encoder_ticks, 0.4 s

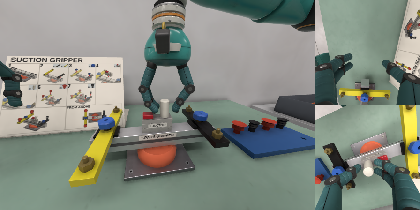R joints 83 59 -60 116 93 -96 16, 395 -149 142, 0 0 -100, 51 86 0, 29, tips 0 -23 146, 12 23 147, -12 23 147. L joints 90 57 -67 95 -85 94 44, 484 173 157, 0 0 -100, 97 -25 0, 69, tips 0 44 145, 12 -43 147, -12 -43 147. Torso joints 481. Base. Head -24 20. Camera 193 -38 227, 86 -38 -34, -41 -91 0
2991,2714,1366,3371,3106,955,2231,29,0,-23,146,12,23,147,-12,23,147,3072,2693,1286,3133,1076,3118,2543,69,0,44,145,12,-43,147,-12,-43,147,481,0,0,2048,1774,2276

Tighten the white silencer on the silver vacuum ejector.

2978,2707,1380,3363,3099,942,1654,29,0,-24,146,12,24,147,-12,23,147,3072,2693,1286,3133,1076,3118,2543,70,0,44,145,12,-43,146,-12,-43,146,481,0,0,2048,1774,2276
